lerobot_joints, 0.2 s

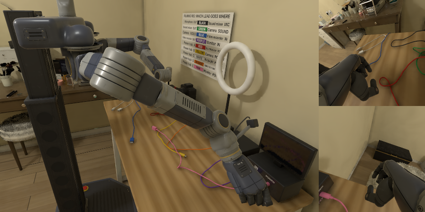R joints 71 94 -125 74 -126 47 -53, 508 -607 102, 37 1 -93, 0 -100 0, 11, tips 17 29 106, 17 65 108, 6 43 74, -10 40 66, -22 39 59. L joints 10 86 -112 84 -85 105 34, 398 129 92, 20 16 -97, 70 -71 2, 11, tips 17 -29 107, 17 -66 108, 6 -44 74, -10 -40 66, -21 -39 59. Torso joints 579. Base. Camera 131 -900 567, 27 87 -43, 96 -29 0
{"right_j1.pos": 71.0, "right_j2.pos": 94.4, "right_j3.pos": -125.0, "right_j4.pos": 73.7, "right_j5.pos": -125.9, "right_j6.pos": 47.4, "right_j7.pos": -53.2, "right_grip.pos": 11, "right_thumb_x.pos": 17.3, "right_thumb_y.pos": 28.7, "right_thumb_z.pos": 106.4, "right_index_x.pos": 17.5, "right_index_y.pos": 65.1, "right_index_z.pos": 107.7, "right_middle_x.pos": 6.5, "right_middle_y.pos": 43.4, "right_middle_z.pos": 74.0, "right_ring_x.pos": -10.0, "right_ring_y.pos": 40.2, "right_ring_z.pos": 65.8, "right_little_x.pos": -21.7, "right_little_y.pos": 39.3, "right_little_z.pos": 59.4, "left_j1.pos": 9.8, "left_j2.pos": 85.9, "left_j3.pos": -112.2, "left_j4.pos": 83.7, "left_j5.pos": -85.2, "left_j6.pos": 105.0, "left_j7.pos": 34.5, "left_grip.pos": 12, "left_thumb_x.pos": 17.3, "left_thumb_y.pos": -28.7, "left_thumb_z.pos": 106.5, "left_index_x.pos": 17.3, "left_index_y.pos": -65.9, "left_index_z.pos": 108.3, "left_middle_x.pos": 6.2, "left_middle_y.pos": -43.6, "left_middle_z.pos": 74.3, "left_ring_x.pos": -10.0, "left_ring_y.pos": -40.5, "left_ring_z.pos": 65.9, "left_little_x.pos": -21.3, "left_little_y.pos": -39.4, "left_little_z.pos": 59.3, "t1.pos": 579.4, "forward.pos": 0.0, "left.pos": 0.0, "turn_left.pos": 0.0}

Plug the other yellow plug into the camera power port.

{"right_j1.pos": 70.9, "right_j2.pos": 93.8, "right_j3.pos": -125.3, "right_j4.pos": 73.3, "right_j5.pos": -126.6, "right_j6.pos": 47.2, "right_j7.pos": -52.8, "right_grip.pos": 11, "right_thumb_x.pos": 18.0, "right_thumb_y.pos": 28.1, "right_thumb_z.pos": 106.1, "right_index_x.pos": 17.3, "right_index_y.pos": 65.4, "right_index_z.pos": 107.2, "right_middle_x.pos": 6.5, "right_middle_y.pos": 43.9, "right_middle_z.pos": 73.6, "right_ring_x.pos": -10.0, "right_ring_y.pos": 40.1, "right_ring_z.pos": 65.8, "right_little_x.pos": -21.4, "right_little_y.pos": 39.2, "right_little_z.pos": 58.7, "left_j1.pos": 6.3, "left_j2.pos": 86.2, "left_j3.pos": -114.0, "left_j4.pos": 77.8, "left_j5.pos": -78.2, "left_j6.pos": 102.4, "left_j7.pos": 38.9, "left_grip.pos": 12, "left_thumb_x.pos": 17.4, "left_thumb_y.pos": -28.5, "left_thumb_z.pos": 106.5, "left_index_x.pos": 17.0, "left_index_y.pos": -65.9, "left_index_z.pos": 108.2, "left_middle_x.pos": 6.1, "left_middle_y.pos": -43.9, "left_middle_z.pos": 74.6, "left_ring_x.pos": -10.0, "left_ring_y.pos": -40.1, "left_ring_z.pos": 65.4, "left_little_x.pos": -21.2, "left_little_y.pos": -39.3, "left_little_z.pos": 59.1, "t1.pos": 584.7, "forward.pos": 0.0, "left.pos": 0.0, "turn_left.pos": 0.0}
